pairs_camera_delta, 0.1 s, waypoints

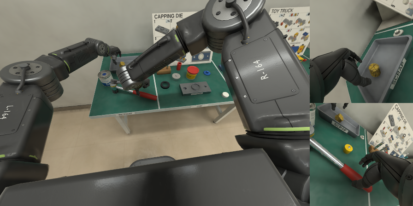R -75 -71 559, 0 55 84, 27 -81 53, 51, tips 13 8 105, 20 71 105, 5 71 106, -8 34 56, -17 32 50. L -242 -288 688, -3 33 94, -32 89 -32, 36, tips 12 -6 104, 13 -72 106, 6 -36 62, -8 -34 55, -18 -33 50. Base. Camera 491, 0 -55 -84

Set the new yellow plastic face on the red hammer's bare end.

R: position x=-1 y=-9 z=-14 rotation rx=-0.1 ry=+0.0 rz=-0.1 grip=+1 thumb thumb_x=+0 thumb_y=+0 thumb_z=+0 index index_x=+0 index_y=-1 index_z=+0 middle middle_x=+0 middle_y=-1 middle_z=+0 ring ring_x=+0 ring_y=+0 ring_z=-1 little little_x=+0 little_y=+0 little_z=+0 | L: position x=+1 y=-11 z=-28 rotation rx=-2.9 ry=+1.4 rz=-3.9 grip=-1 thumb thumb_x=+0 thumb_y=+0 thumb_z=+1 index index_x=+0 index_y=+0 index_z=+0 middle middle_x=+0 middle_y=+0 middle_z=-1 ring ring_x=+0 ring_y=+0 ring_z=+0 little little_x=+0 little_y=+0 little_z=+0 | base forward=-1 left=-1 turn_left=+0.0
